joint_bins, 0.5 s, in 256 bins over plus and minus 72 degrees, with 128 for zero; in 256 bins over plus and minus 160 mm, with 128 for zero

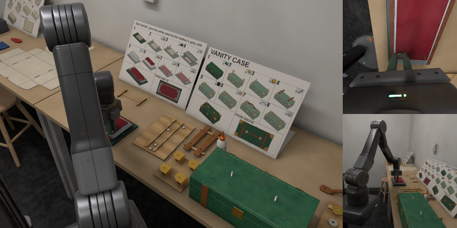R joints -79 42 94 0 44 137, 215 444 39, 0 0 -100, 85 52 0, 15. Torso joints 426. Base. Camera 9 -428 834, 37 68 -64, 88 -48 0

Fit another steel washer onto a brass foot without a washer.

128 128 128 128 128 128 69 128 128 128 128
